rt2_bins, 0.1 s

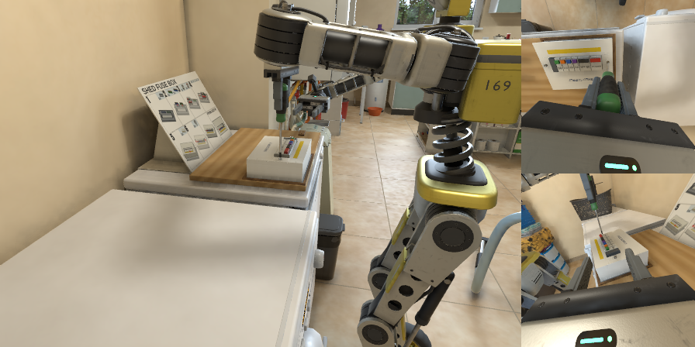R 425 -206 998, 6 99 -14, 100 -6 0, 60. L 407 84 1086, 0 0 -100, 12 99 0, 29. Base. Camera 100 948 1277, 36 -85 -39, -92 -39 -1

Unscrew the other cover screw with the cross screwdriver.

0 128 128 128 128 128 128 117 128 128 127 128 128 128 211 128 128 128
